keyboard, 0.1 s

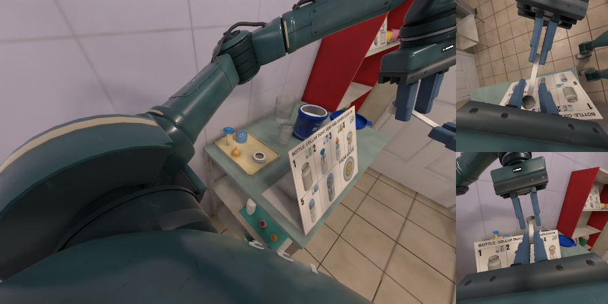R 382 159 217, -20 6 98, 92 -33 21, 9. L 364 147 273, 37 91 -20, -92 33 -21, 28. Base. Head 51 44. Camera 538, 0 69 72, 100 0 0

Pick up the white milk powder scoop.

R> x3 L> a5 r12 w2
